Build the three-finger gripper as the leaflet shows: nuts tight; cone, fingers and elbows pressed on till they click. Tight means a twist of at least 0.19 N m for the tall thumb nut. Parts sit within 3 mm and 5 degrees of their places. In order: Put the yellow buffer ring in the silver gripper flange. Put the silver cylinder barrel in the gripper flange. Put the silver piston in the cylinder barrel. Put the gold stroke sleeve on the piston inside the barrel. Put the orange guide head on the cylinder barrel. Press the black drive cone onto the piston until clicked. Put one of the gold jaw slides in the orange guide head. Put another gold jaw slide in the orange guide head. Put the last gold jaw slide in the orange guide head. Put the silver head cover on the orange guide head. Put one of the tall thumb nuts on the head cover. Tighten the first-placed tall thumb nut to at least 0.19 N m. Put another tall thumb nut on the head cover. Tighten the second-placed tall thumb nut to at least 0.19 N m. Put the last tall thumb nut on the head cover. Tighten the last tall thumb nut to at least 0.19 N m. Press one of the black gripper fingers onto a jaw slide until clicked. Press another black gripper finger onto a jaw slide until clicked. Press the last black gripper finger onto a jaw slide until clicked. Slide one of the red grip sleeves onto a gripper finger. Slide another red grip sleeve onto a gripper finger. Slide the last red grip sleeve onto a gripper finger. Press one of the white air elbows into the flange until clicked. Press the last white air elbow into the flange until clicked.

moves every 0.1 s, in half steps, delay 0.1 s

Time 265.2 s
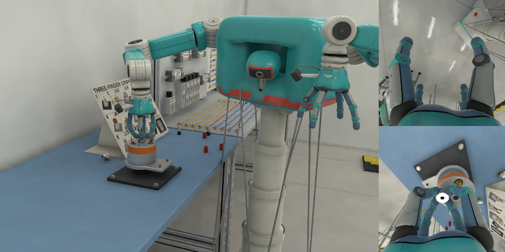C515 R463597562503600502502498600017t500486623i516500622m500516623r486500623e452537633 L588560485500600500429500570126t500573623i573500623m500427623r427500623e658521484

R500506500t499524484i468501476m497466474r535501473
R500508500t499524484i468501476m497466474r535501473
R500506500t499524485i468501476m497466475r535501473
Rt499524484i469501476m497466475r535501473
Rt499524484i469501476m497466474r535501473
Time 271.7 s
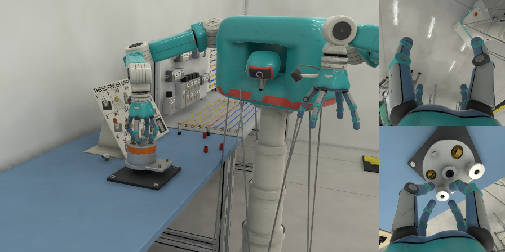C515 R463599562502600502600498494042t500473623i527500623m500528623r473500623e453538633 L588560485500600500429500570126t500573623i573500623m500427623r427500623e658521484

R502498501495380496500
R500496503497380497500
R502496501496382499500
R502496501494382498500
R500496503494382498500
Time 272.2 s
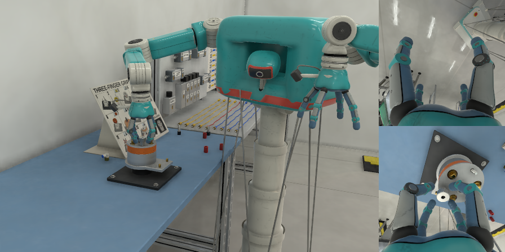C515 R463599562503600502550497586042t500473623i527500623m500528623r473500623e452536632 L588560485500600500429500570126t500573623i573500623m500427623r427500623e658521484

R500496503496408499500
R502496501498454499500
R503496500500486500500
hold
hold
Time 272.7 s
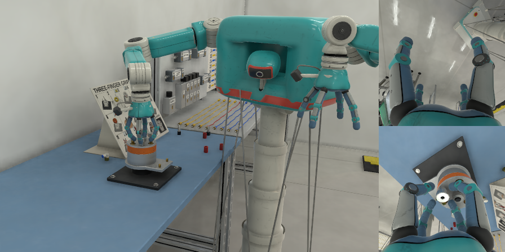C515 R463599562503600502510498600042t500473623i527500623m500528623r473500623e452535632 L588560485500600500429500570126t500573623i573500623m500427623r427500623e658521484

Rt500504500i496500500m500496500r505500500
hold
Rt500504500i496500500m500496500r505500500
Rt500504500i496500500m500495500r505500500
Rt500504500i496500500r505500500
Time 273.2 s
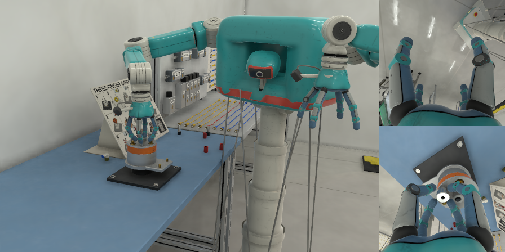C515 R463599562503600502510498599032t500478623i522500623m500523623r478500623e452535632 L588560485500600500429500570126t500573623i573500623m500427623r427500623e658521484

Rt500504500i496500500m500495500r505500500
Rt500504500i496500500m500495500r505500500
Rt500504500i496500500m500495500r505500500
Rt500504500i500500501m500500499r505500500
Rt500504500i501500500m500501499r500500499
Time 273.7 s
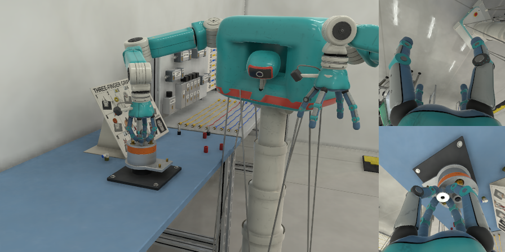C515 R463599562503600502510498599023t500484623i519500624m500520623r484500624e452535632 L588560485500600500429500570126t500573623i573500623m500427623r427500623e658521484

Rt500504498i491500496m500490496r509500496
Rt500512493i477500488m500477489r521500488
Rt500516490i473500484m500471484r527500483
hold
R499496502502528501500t500515491i473500484
R499496502503574503500t500517489i470500480m500470480r527500481
R497494503503608503500t500519487i468500477m500467477r530500477e500504503
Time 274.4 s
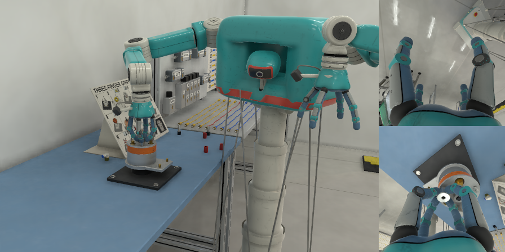C515 R463599562503600502534497594018t500486622i517500623m500518623r487500622e452536632 L588560485500600500429500570126t500573623i573500623m500427623r427500623e658521484

R500494503503618503500t500520487i466501475m500465475r532501476
R500494503504620501500t500520487i466501475r531501476
R502494504504620501500
R503494503506620502500m501465475r531501477
R505494504506622502500
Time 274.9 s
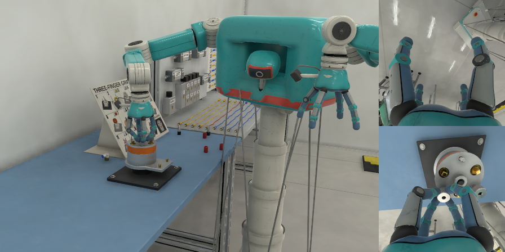C515 R462600562503600502599497512018t500487621i518500623m500518623r487500622e453538633 L587560485500600500429500570126t500573623i573500623m500427623r427500623e658521484

R506494502503622503500i465501474m501465475r530501477
R507494501503620503500e503510500
R507494501504620501500i466501475m501465475r530501477
R507494498504620501500i466501475m501465475r530501477
R508494497504620501500i466501475m501465475r530501477
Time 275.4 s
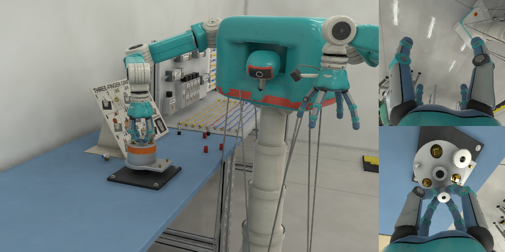C515 R462600563503600502563500422017t500487621i518500623m500518623r487500622e454541633 L587560485500600500429500570126t500573623i573500623m500427623r427500623e658521484

R508494497504620501500i466502475m501466475r530502478
R507494495504620501500i466502475m502466475r530502478
R507494492503620503500i466502474m502466475r530502477
R505494491503620503500i465502474m502466476r530502478e507514495
R504494493502620501500i465502474m502467476r530502478
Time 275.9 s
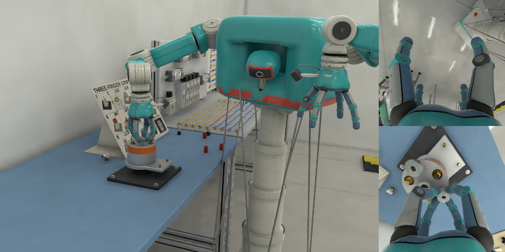C515 R463600564502600502458503409017t500487621i518500623m500517622r487500622e456547634 L588560486500600500429500570126t500573623i573500623m500427623r427500623e658521484

R502494491502620501500i465502474m502467476r530502478
R501494490503620503500i465502474m502467476r530502478
R498494490503620503500t501520487i466502474m502467476r530502477
R497494492503622503500t501520487i466502474m502467476r530502477
R497494492503620503500t501520487i466502474m502467476r530502477
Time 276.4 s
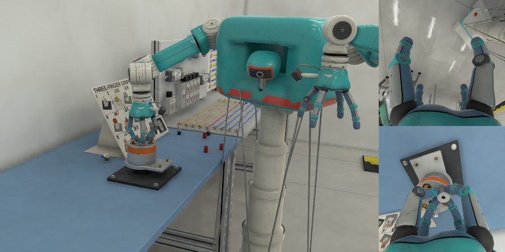C515 R464600563503600502400503508017t500487621i518500623m500517622r487500622e459554634 L588560486500600500429500570126t500573623i573500623m500427623r427500623e658521484

R495494493503620503500t501520487i466502474m503466476r530502477e512518495
R494494495503622503500t501519487i466502474m503466476r530502477
R493494496503622503500t501519487i466502474m503466476r530502477
R491494498502594501500t501519487i466502474m503466476r530502477
R493494499502548501500t501519487i466502474m503466475r530502477
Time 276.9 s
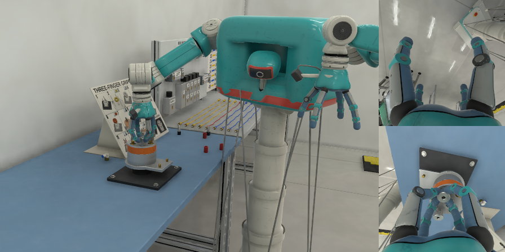C515 R464600563503600502451500587017t500487621i517500622m500518623r487500622e463559633 L588560485500600500429500570126t500573623i573500623m500427623r427500623e658521484

Rt501519488i466502475m503466476r530503478
Rt501519488i466502474m503466476r530503478
Rt501519488i466503474m503466476r530503478
Rt500510494i480502489m502481490r517502490
R492494501499496502500t500500499i499500500m500499500r501500500
R492494501499492502500t500499500i501500500m500501500r499500500
R494494500499486502500t500498500i502500500m500502500r498500500
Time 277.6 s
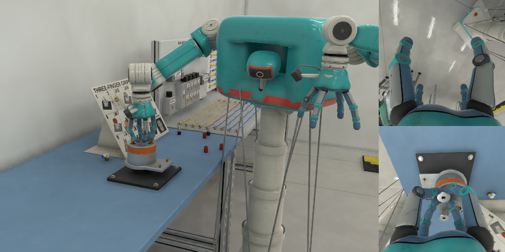C515 R464600562503600502461499592020t500486622i518500623m500519623r486500623e464560632 L588560485500600500429500570126t500573623i573500623m500427623r427500623e658521484

R494496500498460499500t500497500i504500500m500502500r498500499
R497496500497418497500t500492500i508500500m500507499r492500499
R499496502496390499500t500489501r490500499
R502496501494380498500m500505500r491500499
R503494500494380498500t500496501r496500500e480468504
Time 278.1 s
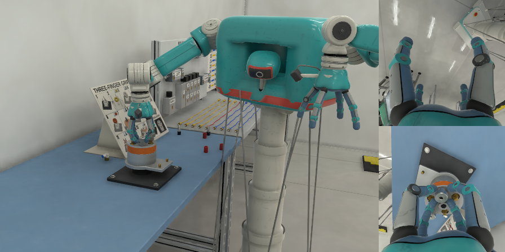C515 R463600562503600502420501560035t500477622i524500623m500525623r477500623e461557633 L588560485500600500429500570126t500573623i573500623m500427623r427500623e658521484

R502496501496382499500
R502496501496382499500
R502496501495382496500
R502496501495380496500
R502496501496382499500i501500500
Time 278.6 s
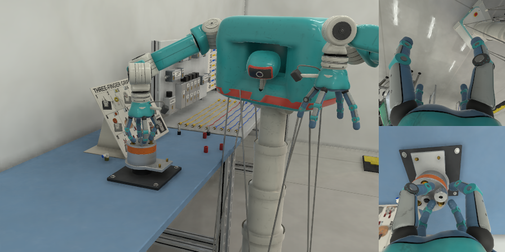C515 R463600562503600502411503455041t500473623i527500623m500527623r473500623e457550633 L588560485500600500429500570126t500573623i573500623m500427623r427500623e658521484

R502496501496382499500
R502496501497380497500
R500496500494382498500
R500498500494382498500
R502496501496380499500
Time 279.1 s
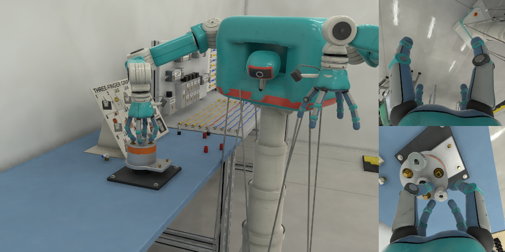C515 R463599562503600502499502400041t500473623i527500623m500527623r473500623e455545633 L588560485500600500429500570126t500573623i573500623m500427623r427500623e658521484

R502496501496380499500
R502496501497382497500
R502496501496382499500
R502496501494382498500
R502496501495380496500e494480498
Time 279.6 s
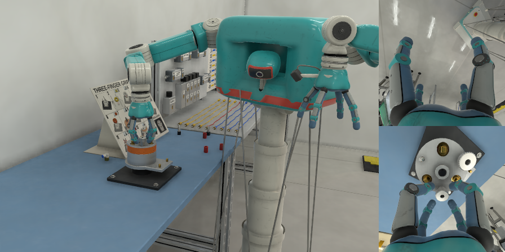C515 R463599562503600502589498453041t500473623i527500623m500527623r473500623e454541633 L588560485500600500429500570126t500573623i573500623m500427623r427500623e658521484

R500496500496380499500
R502496501496382499500
R502496501496382499500
R502496501494382498500
R502498501495380496500
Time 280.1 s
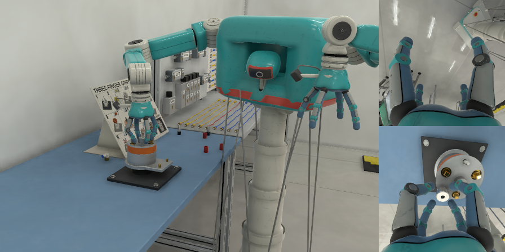C515 R463599562503600502582497558041t500473623i527500623m500527623r473500623e452537632 L588560485500600500429500570126t500573623i573500623m500427623r427500623e658521484

R502496501496380499500
R500496500496408499500
R502496501498454499500
hold
R502496501
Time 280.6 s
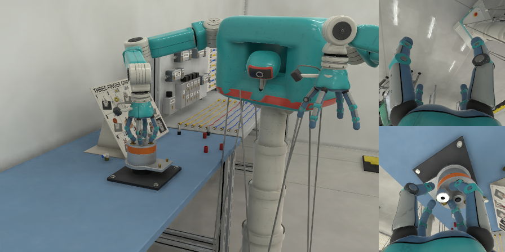C515 R463599562503600502510498600041t500473623i527500623m500527623r473500623e452535632 L588560485500600500429500570126t500573623i573500623m500427623r427500623e658521484

hold
Rt500505500i496500500m500495500r504500500
hold
Rt500505500i496500500m500495500r504500500
Rt500505500i496500500m500495500r504500500
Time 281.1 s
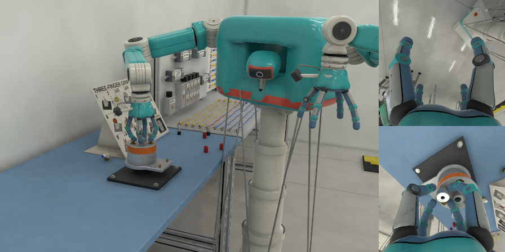C515 R463599562503600502509498600033t500477623i524500623m500523623r476500623e452535632 L588560485500600500429500570126t500573623i573500623m500427623r427500623e658521484

Rt500505500i496500500m500495500r504500500
Rt500505500i496500500m500495500r504500500
Rt500505500i496500500m500495500r504500500
Rt500505500i496500500m500499500r504500500
Rt500505500i496500500r504500500
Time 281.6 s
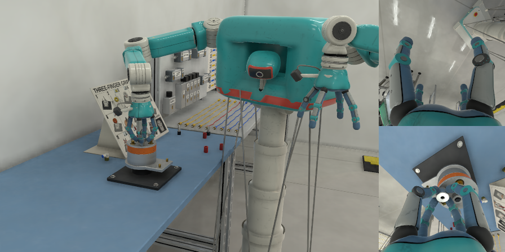C515 R463599562503600502509498600021t500484624i519500623m500519624r481500623e452535632 L588560485500600500429500570126t500573623i573500623m500427623r427500623e658521484

Rt500500499i495500500m500500499r505500500
R502498501500526500500i499500500r505500500
R502498501503574503500t500508496i492500496m500489495r507500496
R502498501505608504500t500518492i479500488m500476488r520500488e502504501
R502496501503618503500t500525485i468500477m500467478r530500478
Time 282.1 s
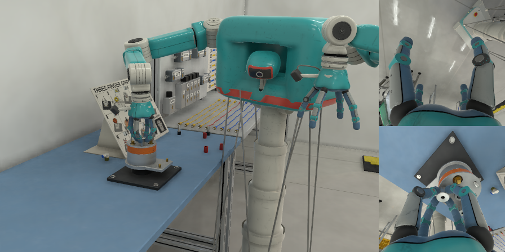C515 R463600562503600502543497590019t500486623i517500623m500518623r485500623e452535632 L588560485500600500429500570126t500573623i573500623m500427623r427500623e658521484

R502496501504620501500t500526482i466500474m500466475r531500476
R502496501504620501500t500525483i467500475
R504496501506622502500m500466476r530500477
R504494501506620502500
R504494501504620501500
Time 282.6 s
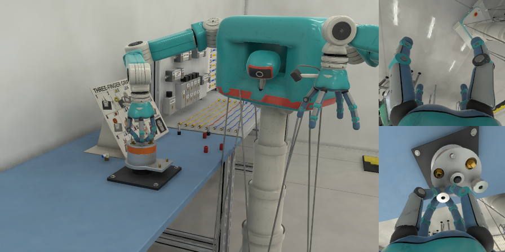C515 R462600563503600502599498490017t500487623i516500623m500517623r486500622e453539633 L587560485500600500429500570126t500573623i573500623m500427623r427500623e658521484

R506496500503620503500e503510500
R504494498503620503500
R505494497504620501500
R505494497504620501500
R504494495504620501500
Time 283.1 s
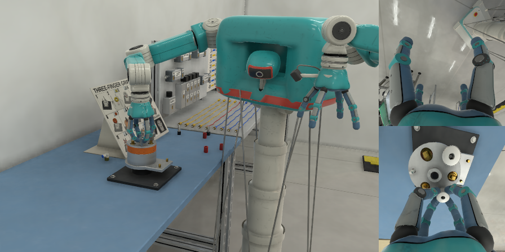C515 R462600563503600502535501406017t500487623i516500623m500517622r486500622e454543633 L588560486500600500429500570126t500573623i573500623m500427623r427500623e658521484

R504494495503620503500
R504494495503620503500
R502494494503620503500
R501494493503622503500m501467477r530500478e507516498
R501494493503622503500
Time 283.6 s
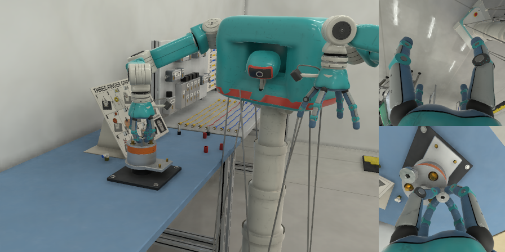C515 R463600563503600503440504420017t500487623i516500623m500516622r486500622e456547634 L588560486500600500429500570126t500573623i573500623m500427623r427500623e658521484

R500494494503622503500
R498494493503620503500
R497494495503620503500
R497494495503620503500
R495494496503620503500e513520498
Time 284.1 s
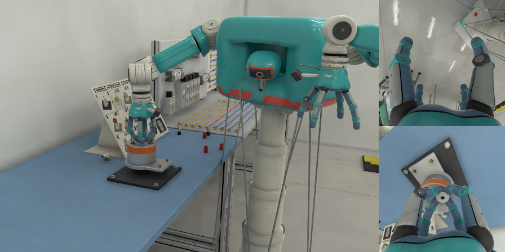C515 R463600563503600502402503518017t500487623i516500622m500517622r485500622e459553633 L588560486500600500429500570126t500573623i573500623m500427623r427500623e658521484

R495494496503622503500
R496494499503622503500
R496494499503594503500
R496494499502548501500
hold
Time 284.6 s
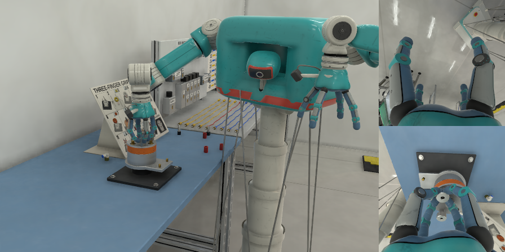C515 R463600562504600502461500592017t500487623i515500622m500517623r485500622e464560633 L588560485500600500429500570126t500573623i573500623m500427623r427500623e658521484

Ri468499476m501467477r531499477
hold
Rt500514493i482499490m501482491r517499491
R497494500499496502500t500499500i499500500m500499500r501500500
R497494500499492502500t500498500i501500500m500501500r499500500
R497496500500486500500t500498500i502500500m500502500r498500500
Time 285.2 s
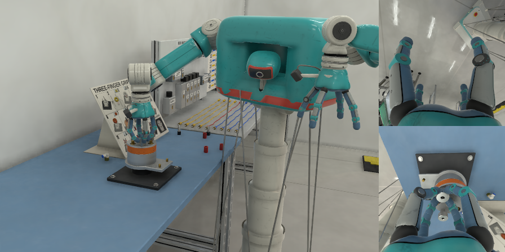C515 R463600562503600502460500592020t500485624i517500623m500518623r484500623e464560633 L588560485500600500429500570126t500573623i573500623m500427623r427500623e658521484

R497496500500460500500t500497499i503500499m500503499r497500499
R500496500497420500500t500491499i508500500m500508499r493500499e483474504
R502496501496392499500t500489499i509500500m500509500r489500499
R502496501494382498500t500492500i507500501m500506501r491500500
R502496501495382496500r496500501
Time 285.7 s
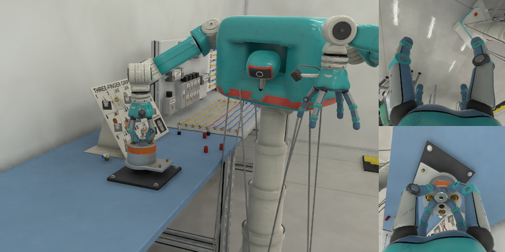C515 R463600562502600502413501550038t500475623i524500623m500526623r475500622e461556633 L588560485500600500429500570126t500573623i573500623m500427623r427500623e658521484

R500496500497382497500
R502496501496380499500
R502496501494380498500r501500500
R502496501494382498500
R502498501496382499500
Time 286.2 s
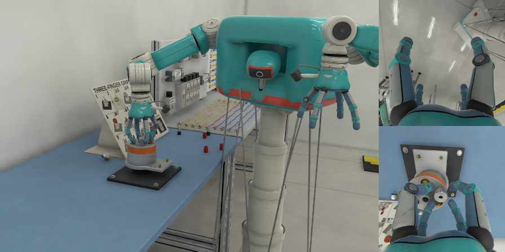C515 R463600562503600502416503446042t500473623i527500623m500528624r472500623e457550634 L588560485500600500429500570126t500573623i573500623m500427623r427500623e658521484

R502496501496382499500
R502496501497382497500
R500496500497382497500
R502496501496380499500
R502496501494380498500e490476499
